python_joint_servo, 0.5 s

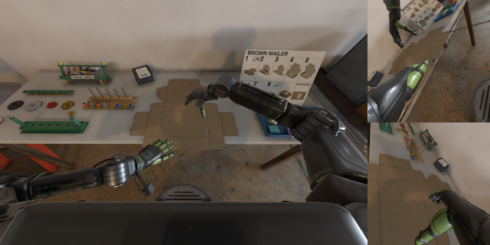R joints 65 35 -72 99 59 -61 19, 515 -57 813, 0 0 -100, 72 69 0, 96, tips 15 -12 123, 21 106 124, 4 106 125, -13 107 122, -28 104 102. L joints 23 59 -73 144 6 -62 51, 270 114 731, 6 -4 -100, -81 58 -7, 29, tips 56 -104 74, 26 -142 99, 4 -153 102, -18 -145 98, -39 -120 88. Torso joints 339. Base. Head 0 55. Camera 93 1 1296, 57 0 -82, 0 -100 0
right.servo_j([1.128, 0.604, -1.257, 1.730, 1.029, -1.059, 0.324])
right.gripper.move(0.096)
right.move_thumb(0.015, -0.012, 0.123)
right.move_index(0.021, 0.106, 0.124)
right.move_middle(0.004, 0.106, 0.125)
right.move_ring(-0.013, 0.107, 0.122)
right.move_little(-0.028, 0.104, 0.102)
left.servo_j([0.401, 1.024, -1.275, 2.508, 0.105, -1.081, 0.895])
left.gripper.move(0.029)
left.move_thumb(0.056, -0.104, 0.074)
left.move_index(0.026, -0.142, 0.099)
left.move_middle(0.004, -0.153, 0.102)
left.move_ring(-0.018, -0.145, 0.098)
left.move_little(-0.039, -0.120, 0.088)
torso.move(0.339)
base.move(0.000, 0.000, 0.000)
head.move(0.001, 0.960)

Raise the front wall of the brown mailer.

right.servo_j([1.030, 0.581, -1.297, 1.650, 0.950, -0.941, 0.292])
left.servo_j([0.213, 1.033, -1.361, 2.391, -0.165, -0.892, 0.924])
left.move_index(0.026, -0.144, 0.096)
left.move_little(-0.040, -0.122, 0.085)
head.move(0.000, 0.959)
